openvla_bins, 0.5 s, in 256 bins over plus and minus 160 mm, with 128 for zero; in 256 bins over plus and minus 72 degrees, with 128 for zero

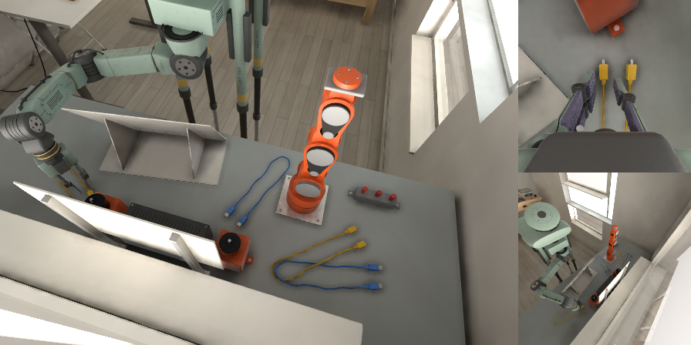R -568 41 908, 14 65 75, -70 60 -38, 30. Base. Camera 860, 3 -51 -86

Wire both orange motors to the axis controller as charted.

130 138 140 128 128 128 1 128 128 128
